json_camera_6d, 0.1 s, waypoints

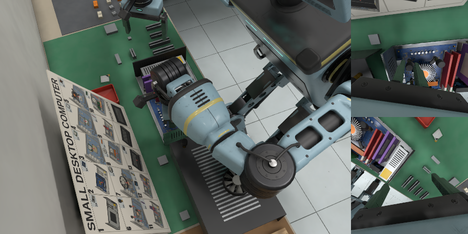R -92 -266 959, 2 52 86, -96 -21 16, 110. L -10 8 909, 3 51 86, -6 -86 51, 23. Base. Camera 1641, -2 -51 -86
{"right": {"position": [-0.092, -0.266, 0.959], "rotation": [-0.263, 0.830, -0.492, -0.964, -0.214, 0.155], "gripper": 0.110}, "left": {"position": [-0.010, 0.008, 0.909], "rotation": [-0.998, 0.061, -0.007, -0.055, -0.856, 0.513], "gripper": 0.023}, "base": [0.000, 0.000, 0.000]}

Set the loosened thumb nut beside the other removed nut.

{"right": {"position": [-0.093, -0.266, 0.960], "rotation": [-0.255, 0.831, -0.494, -0.967, -0.206, 0.151], "gripper": 0.110}, "left": {"position": [-0.010, 0.008, 0.908], "rotation": [-0.911, -0.341, 0.231, 0.411, -0.787, 0.460], "gripper": 0.023}, "base": [0.000, 0.000, 0.000]}
